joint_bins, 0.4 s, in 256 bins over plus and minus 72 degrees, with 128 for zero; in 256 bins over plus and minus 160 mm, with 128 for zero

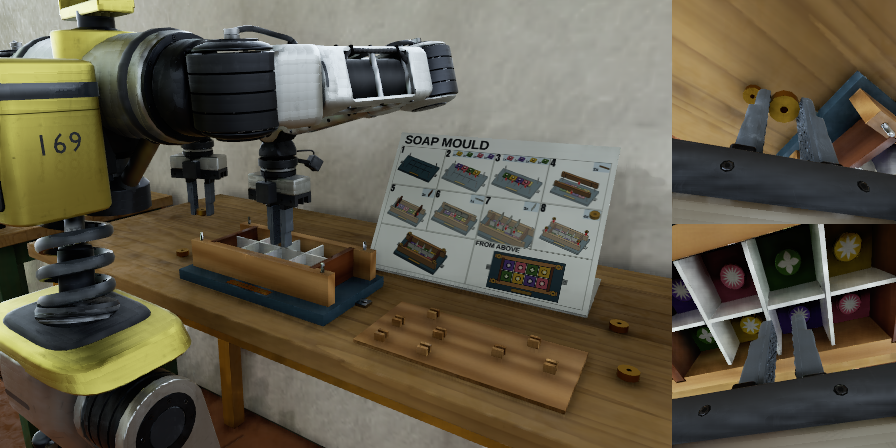R joints 93 17 -107 110 87 -74 93, 344 -15 934, 0 -1 -100, 0 -100 1, 16. L joints 95 60 -110 115 -94 75 -102, 390 253 939, 0 0 -100, 39 -92 0, 26. Torso joints 461. Base. Camera -335 -616 1233, 78 55 -29, 57 -82 0

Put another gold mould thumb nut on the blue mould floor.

133 159 124 144 126 128 115 37 133 103 135 118 139 135 133 0 127 128 128 128
